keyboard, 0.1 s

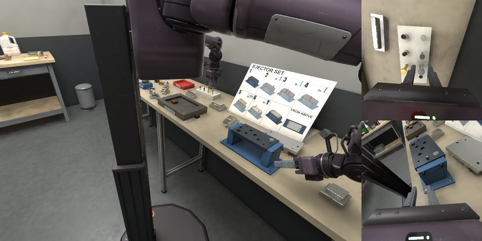R 346 443 485, -50 57 65, 87 28 41, 26. L 227 445 1261, 0 100 -1, 80 0 61, 32. Base. Camera 510, 0 49 87, 100 -1 0

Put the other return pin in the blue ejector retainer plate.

-
